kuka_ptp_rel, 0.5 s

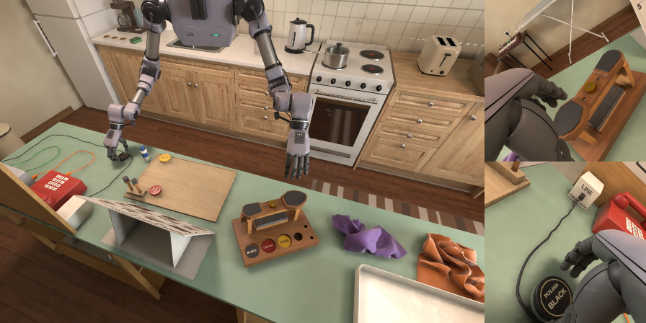R joints -11 23 91 14 -44 15, 417 -430 37, 0 0 -100, 99 -17 0, 68, tips 15 6 124, 24 88 125, 5 88 125, -11 41 66, -27 38 59. L joints 24 25 91 25 -78 0, 592 425 256, 0 0 -100, -100 0 0, 96, tips 15 12 123, 26 -105 124, 5 -106 125, -16 -106 122, -40 -102 103. Torso joints 757. Base. Camera 1207 338 892, -69 -10 -72, -14 99 -1

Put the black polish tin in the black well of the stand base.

R: PTP_REL {A1 0.81, A2 -0.95, A3 -2.60, A4 -0.19, A5 1.74, A6 -1.05}
R: GRIP(65.6)
R: SET_thumb({thumb_x 0.0, thumb_y 2.6, thumb_z 0.0})
R: SET_index({index_x -0.1, index_y -2.6, index_z 0.0})
R: SET_middle({middle_x 0.0, middle_y -1.6, middle_z 0.0})
